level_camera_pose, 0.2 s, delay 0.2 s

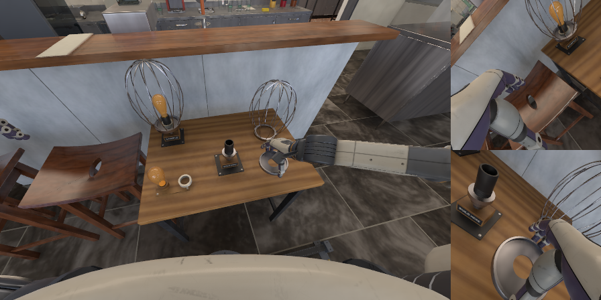R 181 487 343, -8 100 3, -29 -5 96, 96, tips 16 -23 117, 21 115 119, 4 98 124, -13 93 122, -27 108 100. L -501 265 200, 0 100 0, 2 0 -100, 96, tips 15 12 123, 21 -106 124, 4 -106 125, -13 -107 122, -28 -104 102. Base. Head -1 51. Camera 601, 0 78 63, 100 0 0
R545622336492600503471495596096t500500500i500500500m500500500r500500500l500500500 L375566300500600500502500400096t500500500i500500500m500500500r500500500l500500500 B500500500 E500500

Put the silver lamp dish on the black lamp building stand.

R526606344492600503471495596096t498501500i501500500m500496500r501493500l500503498
